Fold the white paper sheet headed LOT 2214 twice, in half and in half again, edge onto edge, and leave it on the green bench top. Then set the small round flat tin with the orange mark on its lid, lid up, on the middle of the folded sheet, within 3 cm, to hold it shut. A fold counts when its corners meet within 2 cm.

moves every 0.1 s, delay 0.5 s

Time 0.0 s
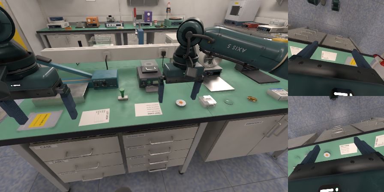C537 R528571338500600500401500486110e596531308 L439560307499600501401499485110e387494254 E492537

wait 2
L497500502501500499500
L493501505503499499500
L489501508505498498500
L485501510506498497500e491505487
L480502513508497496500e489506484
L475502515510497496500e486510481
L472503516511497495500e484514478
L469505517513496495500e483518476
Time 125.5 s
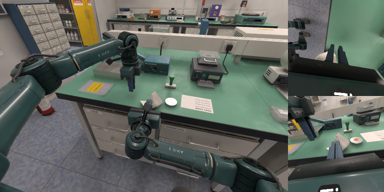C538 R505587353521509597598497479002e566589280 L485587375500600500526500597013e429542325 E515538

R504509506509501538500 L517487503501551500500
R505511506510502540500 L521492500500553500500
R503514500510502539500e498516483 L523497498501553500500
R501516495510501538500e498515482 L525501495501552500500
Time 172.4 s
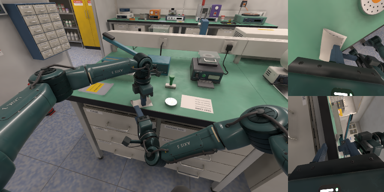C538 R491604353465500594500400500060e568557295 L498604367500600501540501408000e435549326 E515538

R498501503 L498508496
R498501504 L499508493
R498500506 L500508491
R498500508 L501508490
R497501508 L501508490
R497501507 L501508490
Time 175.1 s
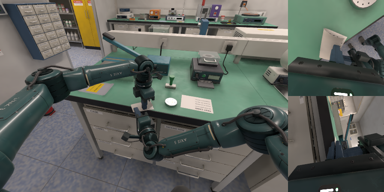C538 R490604358466500594501400501002e567557295 L500604361500600501540501408000e433549326 E515538

R505493503487500536500
R505495503488500530500
R504497503492500521500
R503499502495501512500
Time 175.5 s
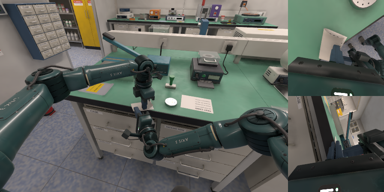C538 R490602358466500594529405511002e570560294 L500604361500600501540501408000e433549326 E515538

R502500502497501505500
hold
hold
L499505499
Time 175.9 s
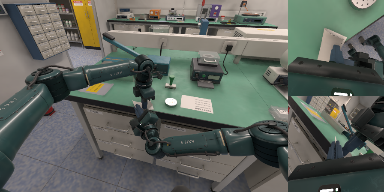C538 R491599359465500594567430525002e576567290 L500603362500600502540501408000e433549326 E515538

L501500501
L505499502
L508500502
L512500503
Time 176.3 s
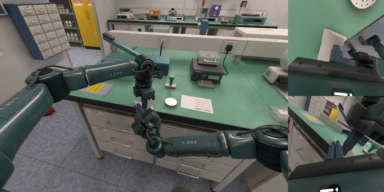C538 R492599359466499594570434525002e577567290 L500603362500600502540501408000e433549326 E515538

L514500505
L516500505
L514500505
L511500504
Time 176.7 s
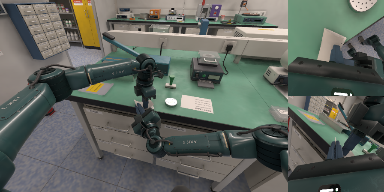C538 R492599359466500594570433525002e577567290 L502603362500600500540500408000e436548326 E515538

L508500503
hold
hold
hold
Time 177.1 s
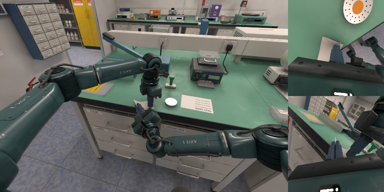C538 R492599359466500594570433526002e577567290 L508603364500600500540500408000e443548327 E515538

hold
L500499503
L500498506
L500498510
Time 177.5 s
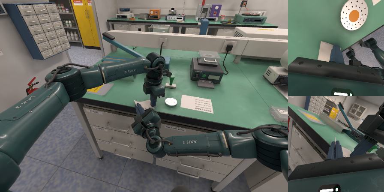C538 R492599359466500594570433526002e577567290 L510603365500600500540500408000e445548327 E515538

L499500513
L499501512
R501500500500500501500 L499503510
R502497501498500506500 L499508505
R503494503495500512500 L500512501
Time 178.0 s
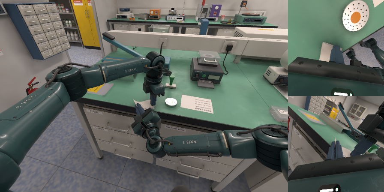C538 R492599359466500594570433526002e577567290 L510602368500600500540500408000e447548327 E515538

R506491503493500519500e509502497 L500508500
R509491503491500525500
R512493505489501530500
R514496505487501535500
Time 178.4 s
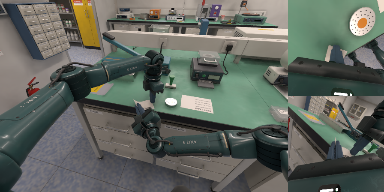C538 R492598359466500594572436526002e577567290 L509604371500600500540500408000e449548327 E515538

R514498504485501538500
R515500504484502539500
R514504504484502539500
R513507504485503538500e505519485
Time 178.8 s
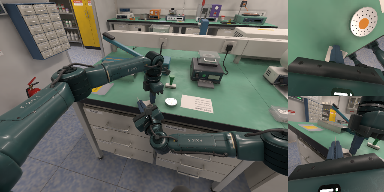C538 R496594361466500594590471532002e582570287 L510603372500600500540500408000e449548327 E515538

R512508503486504535500
R509509503487504531500
R507509502489503525500
R505507502492501516500
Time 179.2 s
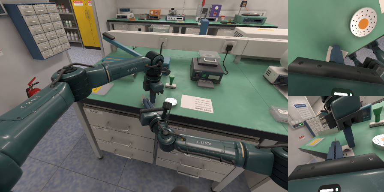C538 R502594362468502595589533530002e587580280 L510603372500600500540500408000e450548327 E515538

R503505502496501508500 L499508500
hold
R501501502500500500500
hold
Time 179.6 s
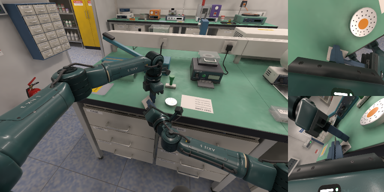C538 R505596363471506595564575515002e587587274 L510604372500600500540500408000e450548327 E515538

hold
L499502500
L500497500
R501501502499501501500 L505491502
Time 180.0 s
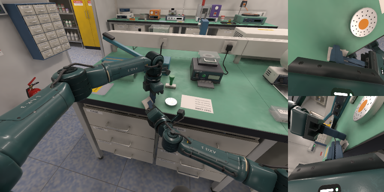C538 R506597363471507595558580512002e587588273 L510604372500600501540500408000e450548327 E515538

R502502501498501503500 L509485504500499500500
R502502500495501509500 L507481504500492500500
R503503501493502513500 L502478504500483500500
R503504501493503514500 L493479503500470500500
R503504501493503512500 L486485502500458500500
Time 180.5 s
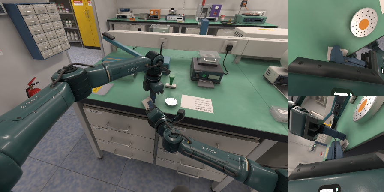C538 R506597363471507595558581512002e587588272 L510603372500600500540500408000e451547326 E515538

R502503501494502510500 L482493502500451500500
R501502501496501507500 L483500501499450500500
L487505500499451500500
R500501500499500501500 L491507499499452500500
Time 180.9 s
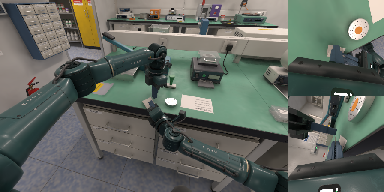C538 R507599363472511595545589504002e587591271 L512594373500600500556500417000e453543327 E515538

L495507499499459500500
L498506500500467501500
L500504500500481501500
L500502500500494500500
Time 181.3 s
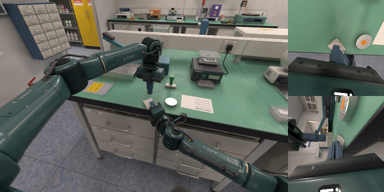C538 R508600364473514595533594496002e586592270 L505592374500600500597500476000e445543327 E515538

hold
L500500500
hold
hold
